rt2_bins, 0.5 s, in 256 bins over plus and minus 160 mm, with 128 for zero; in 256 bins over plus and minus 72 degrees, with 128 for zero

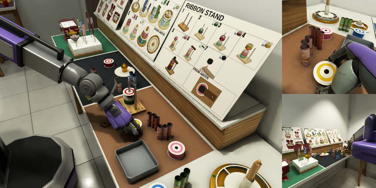R 613 -446 21, 46 10 -88, 20 -98 0, 55, tips 16 11 122, 24 80 123, 6 81 123, -8 29 68, -18 31 60. Base. Camera 444 -988 616, 27 74 -61, 94 -35 0

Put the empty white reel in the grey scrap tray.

0 128 128 157 128 128 123 58 128 122 128 128 136 128 128 136 128 128 128 131 128 128 131 128 128 128
